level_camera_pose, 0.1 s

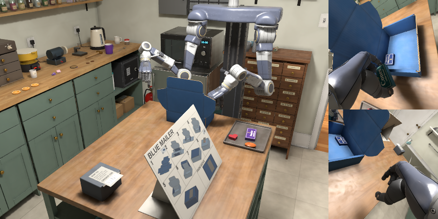R -106 636 1615, 1 99 -17, 6 -17 -98, 22, tips 15 21 125, 15 73 125, 6 43 74, -10 40 66, -21 39 60. L 261 702 1407, 0 100 -1, 99 0 10, 44, tips 15 -6 124, 15 -85 125, 6 -45 63, -10 -43 56, -22 -42 51. Base. Camera 1685, -1 45 89, 100 2 0
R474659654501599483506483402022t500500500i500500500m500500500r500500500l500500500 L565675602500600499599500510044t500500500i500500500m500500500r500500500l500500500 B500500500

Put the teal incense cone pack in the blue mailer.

Rl499500500 L561675607500600500600500495029t501483500i501517499l501501500
